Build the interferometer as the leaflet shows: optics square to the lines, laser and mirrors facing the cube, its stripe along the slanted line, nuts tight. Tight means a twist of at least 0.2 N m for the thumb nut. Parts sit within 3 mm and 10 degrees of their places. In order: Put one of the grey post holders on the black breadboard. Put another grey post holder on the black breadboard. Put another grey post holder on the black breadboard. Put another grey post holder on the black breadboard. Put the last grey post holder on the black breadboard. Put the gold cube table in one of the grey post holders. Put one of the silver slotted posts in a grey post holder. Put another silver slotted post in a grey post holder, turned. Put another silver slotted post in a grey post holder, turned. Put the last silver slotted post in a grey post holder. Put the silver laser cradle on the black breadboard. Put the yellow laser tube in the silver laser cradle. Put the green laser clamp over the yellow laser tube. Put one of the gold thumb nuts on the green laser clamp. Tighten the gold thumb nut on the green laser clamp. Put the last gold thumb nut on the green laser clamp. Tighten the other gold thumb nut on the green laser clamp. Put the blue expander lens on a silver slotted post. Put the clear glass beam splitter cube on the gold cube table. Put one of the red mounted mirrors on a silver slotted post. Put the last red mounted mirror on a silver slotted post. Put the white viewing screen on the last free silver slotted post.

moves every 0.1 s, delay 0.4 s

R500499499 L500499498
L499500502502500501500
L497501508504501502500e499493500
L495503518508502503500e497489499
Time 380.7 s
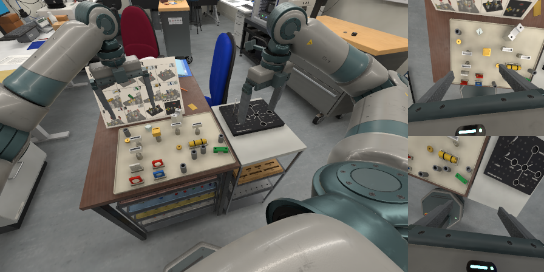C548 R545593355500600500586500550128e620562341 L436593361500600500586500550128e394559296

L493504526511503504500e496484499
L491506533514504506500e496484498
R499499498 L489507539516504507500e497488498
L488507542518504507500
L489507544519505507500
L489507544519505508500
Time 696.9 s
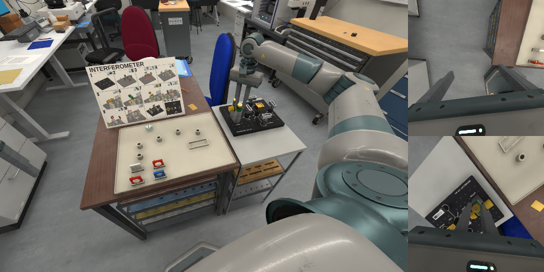C548 R543620404500600500420500560025e608567350 L364604296500600500587500550128e339557217

R500499499500543500500
R500499499500527500500
hold
hold
R500499499500501500500
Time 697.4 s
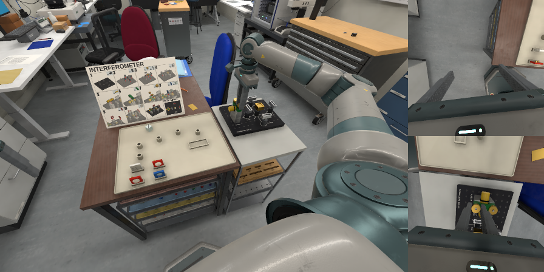C548 R543620404500600500482500598025e607568350 L364604296500600500587500550128e339557217

hold
hold
R500499499500500500514
hold
hold
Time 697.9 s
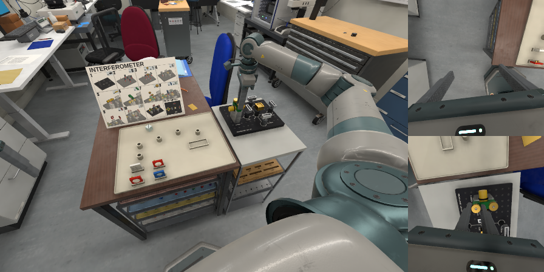C548 R543620404500600500499500600025e607568350 L364604296500600500587500550128e339557217

hold
hold
R500499499500491500500
R500499499500471500500
R501499499500452500500
R501498499500441500500
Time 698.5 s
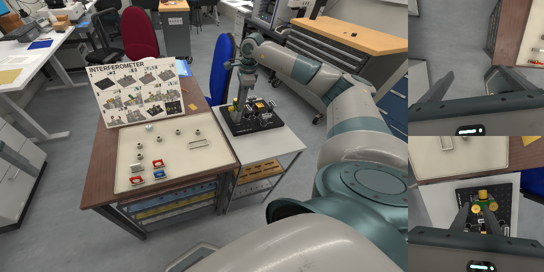C548 R543620404500600500499500600039e607568350 L364604296500600500587500550128e339557217

R501498499500438500500
R500499499500438500500
R500499499500438500500
R500499499501437500500
R500499499501437500500
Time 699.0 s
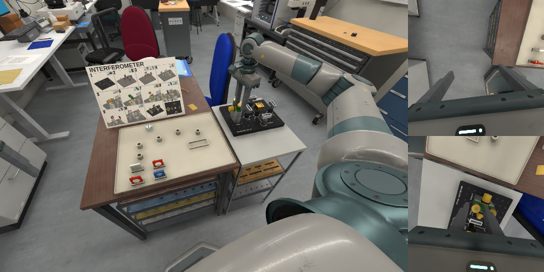C548 R543620404500600500439500580039e607568350 L364604296500600500587500550128e339557217

R500499499500437500500
R500499499500437500500
R500498499500437500500
R500499499500438500500
R500499499500438500500
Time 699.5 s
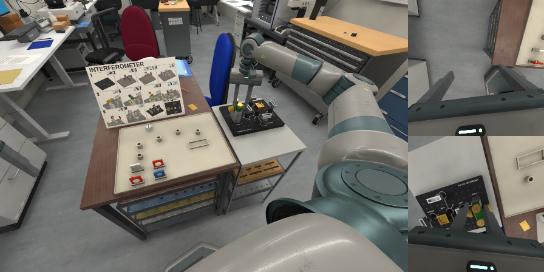C548 R543620404500600501400500508039e608567350 L364604296500600500587500550128e339557217

R499499499500438500500
R500499499500437500500
R500499498500437500500
R500499498500450500500
R500499499500470500500
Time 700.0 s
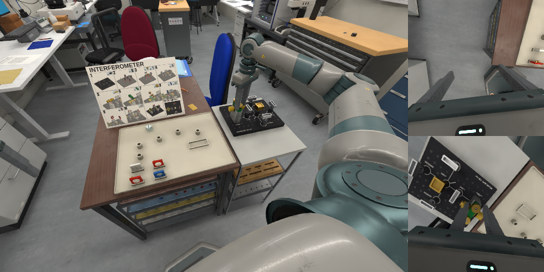C548 R543620404500600501434500425039e608567350 L364604296500600500587500550128e339557217

hold
hold
hold
R500498499500501500496
hold
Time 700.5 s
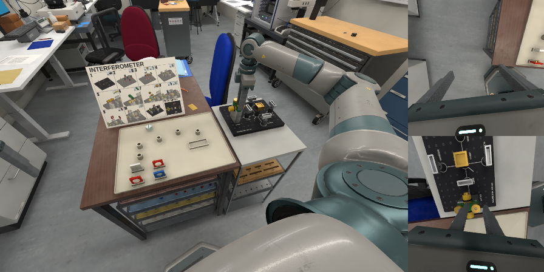C548 R543620404500600500501500400039e608566350 L364604296500600500587500550128e339557217

R500499499500500500496
hold
R501499499500500500496
hold
R500499499500500500496
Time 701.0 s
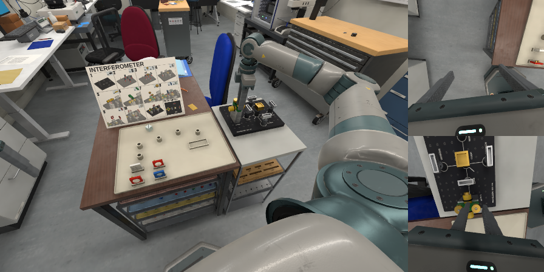C548 R543620404500600500501500400031e608566350 L364604296500600500587500550128e339557217

R500499499
R500499499500500500496
hold
hold
hold
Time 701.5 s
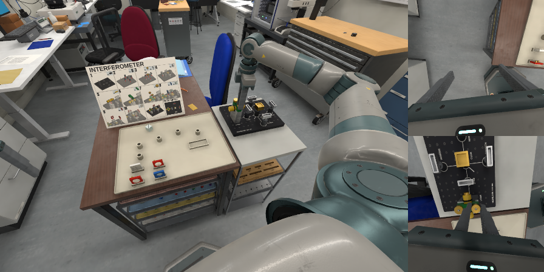C548 R543620404500600500501500400025e608566350 L364604296500600500587500550128e339557217

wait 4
R500499499500504500500
R500499499500518500500
R500499499500534500500
R500499499500545500500
R500499499500549500500
R500499499500550500500
R500499499500550500500
R500499499500550500500
